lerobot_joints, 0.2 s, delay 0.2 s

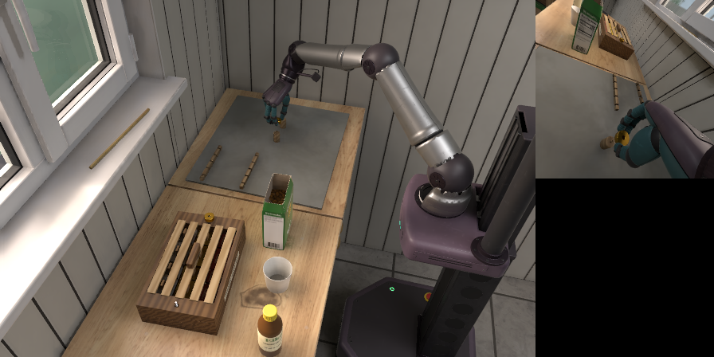R joints 37 56 1 53 37 79 -107, 603 -269 103, 0 0 -100, 50 86 0, 20, tips 15 28 124, 24 61 125, 6 65 125, -9 41 57, -21 40 52. Torso joints 680. Base. Camera 283 984 1052, 20 -70 -69, -96 -27 -1
{"j1.pos": 37.2, "j2.pos": 55.8, "j3.pos": 0.5, "j4.pos": 52.6, "j5.pos": 37.2, "j6.pos": 79.1, "j7.pos": -106.6, "grip.pos": 21, "thumb_x.pos": 15.3, "thumb_y.pos": 28.1, "thumb_z.pos": 124.1, "index_x.pos": 23.8, "index_y.pos": 61.4, "index_z.pos": 125.5, "middle_x.pos": 6.4, "middle_y.pos": 64.7, "middle_z.pos": 125.0, "ring_x.pos": -9.4, "ring_y.pos": 41.0, "ring_z.pos": 57.2, "little_x.pos": -21.2, "little_y.pos": 40.5, "little_z.pos": 51.8, "t1.pos": 680.4, "forward.pos": 0.0, "left.pos": 0.0, "turn_left.pos": 0.0}

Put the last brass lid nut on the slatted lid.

{"j1.pos": 37.3, "j2.pos": 55.0, "j3.pos": 0.5, "j4.pos": 52.0, "j5.pos": 37.1, "j6.pos": 80.3, "j7.pos": -105.7, "grip.pos": 5, "thumb_x.pos": 16.3, "thumb_y.pos": 40.1, "thumb_z.pos": 121.1, "index_x.pos": 22.3, "index_y.pos": 54.7, "index_z.pos": 123.5, "middle_x.pos": 5.5, "middle_y.pos": 59.5, "middle_z.pos": 122.7, "ring_x.pos": -10.4, "ring_y.pos": 41.9, "ring_z.pos": 56.4, "little_x.pos": -21.2, "little_y.pos": 41.5, "little_z.pos": 50.8, "t1.pos": 680.5, "forward.pos": 0.0, "left.pos": 0.0, "turn_left.pos": 0.0}
